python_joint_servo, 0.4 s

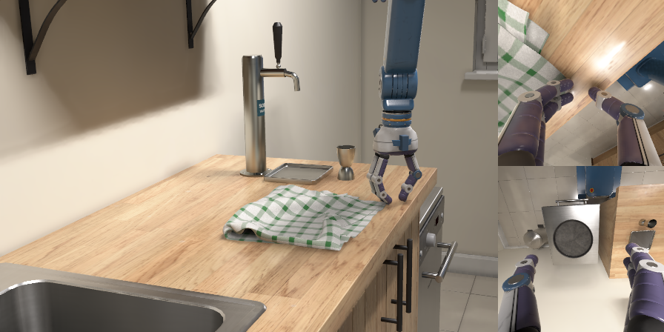R joints 164 1 84 -1 -79 -90, 532 -234 1334, 0 0 -100, 0 100 0, 126, tips 0 -75 146, 12 74 147, -12 74 147. L joints 135 38 130 -98 -26 109, 382 315 932, 1 1 -100, -77 -64 -2, 22, tips 0 20 146, 12 -19 147, -12 -19 147. Torso joints 838. Camera 76 1709 1340, 40 -88 -23, -91 -41 -4
right.servo_j([2.871, 0.022, 1.473, -0.022, -1.382, -1.576])
right.gripper.move(0.126)
right.move_thumb(0.000, -0.075, 0.146)
right.move_index(0.012, 0.074, 0.147)
right.move_middle(-0.012, 0.074, 0.147)
left.servo_j([2.357, 0.662, 2.269, -1.713, -0.451, 1.902])
left.gripper.move(0.022)
left.move_thumb(0.000, 0.020, 0.146)
left.move_index(0.012, -0.019, 0.147)
left.move_middle(-0.012, -0.019, 0.147)
torso.move(0.838)

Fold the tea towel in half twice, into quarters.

right.servo_j([2.870, 0.022, 1.472, -0.022, -1.382, -1.576])
left.servo_j([2.444, 0.679, 2.298, -1.598, -0.497, 1.637])
